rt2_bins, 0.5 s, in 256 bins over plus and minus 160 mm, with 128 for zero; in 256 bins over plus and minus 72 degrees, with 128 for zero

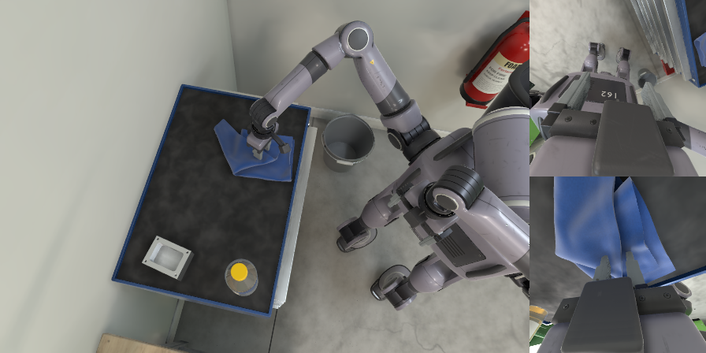R 390 -481 34, 6 2 -100, -93 -37 -6, 30. L 274 -54 293, 0 0 -100, 0 -100 0, 94. Camera 655 -55 1070, -20 -31 -93, -84 54 0

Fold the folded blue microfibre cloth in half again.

0 136 131 127 136 114 127 173 128 128 128 128 128 128 0
